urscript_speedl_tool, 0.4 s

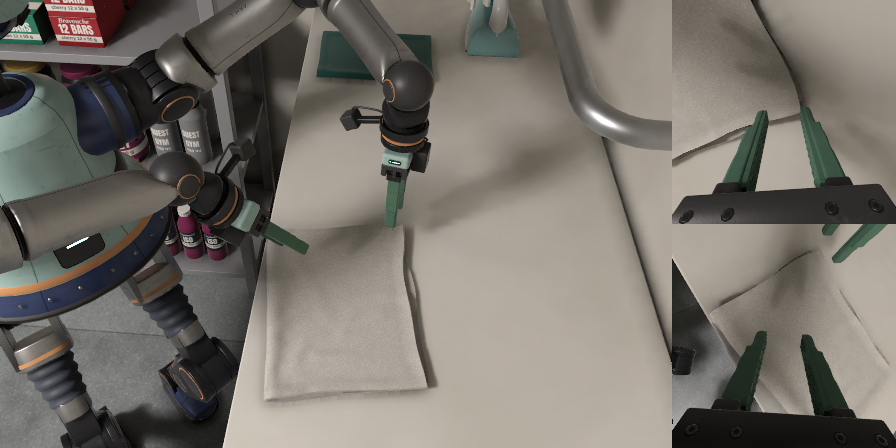R -70 715 609, 55 80 23, 72 -32 -61, 39. L 94 726 685, -2 100 -7, 31 7 95, 36. Camera 1692, 0 74 67, 100 0 0

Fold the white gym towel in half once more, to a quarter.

speedl(in_tool([0.050, -0.137, 0.020, 0.18, 0.12, 0.89]), a=5) # right
rq_move(132) # right
speedl(in_tool([-0.013, 0.001, 0.014, -0.21, -0.20, -0.82]), a=5) # left
rq_move(140) # left
